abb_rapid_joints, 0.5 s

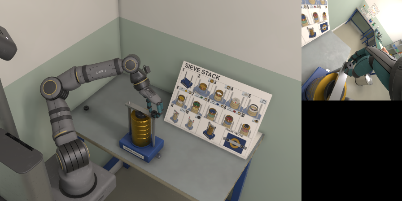R joints 115 -61 62 106 27 78 44, 376 -143 243, 0 0 -100, -14 -99 0, 22, tips 12 23 104, 18 58 105, 3 58 105. Torso joints 426. Base. Camera -506 -712 1207, 63 42 -65, 56 -83 1
MoveAbsJ [115.5,-60.5,62.0,105.8,27.4,77.9,43.8], vmax, fine, tool0;
g_MoveTo 21.9;
Set_thumb [11.5,23.2,104.0];
Set_index [17.8,57.6,105.1];
Set_middle [2.7,57.7,104.8];
Set_torso [426.4];
Set_base [0.0,0.0,0.0];

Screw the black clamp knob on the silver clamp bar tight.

MoveAbsJ [79.3,-32.9,37.6,121.8,34.0,51.3,-25.0], vmax, fine, tool0;
g_MoveTo 35.7;
Set_thumb [12.0,15.7,103.9];
Set_index [17.7,63.9,105.3];
Set_middle [3.7,62.6,104.9];
Set_base [-0.1,-0.1,0.0];
